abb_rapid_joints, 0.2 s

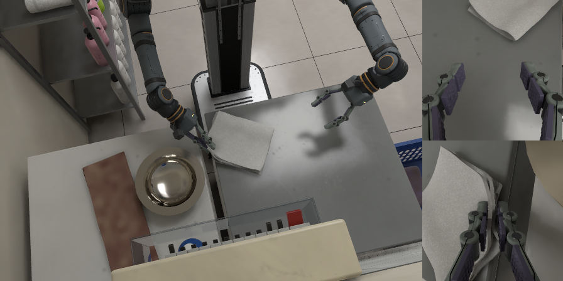R joints -21 20 102 62 -43 164, 446 -189 33, 60 51 -61, 16 -83 -54, 10. L joints 2 27 100 73 -86 109, 465 174 144, 14 -73 -67, -98 -20 1, 70. Torso joints 855. Camera 867 -202 1196, -35 2 -94, 21 98 -6
T_ROB_R: MoveAbsJ [-21.5,20.4,102.4,62.5,-42.9,163.9], vmax, fine, tool0;
T_ROB_R: g_MoveTo 9.9;
T_ROB_L: MoveAbsJ [2.4,26.8,99.6,73.2,-86.4,109.1], vmax, fine, tool0;
T_ROB_L: g_MoveTo 69.9;
Set_torso [855.0];

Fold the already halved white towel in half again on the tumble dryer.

T_ROB_R: MoveAbsJ [-21.3,20.3,101.9,62.5,-42.9,163.7], vmax, fine, tool0;
T_ROB_R: g_MoveTo 5.0;
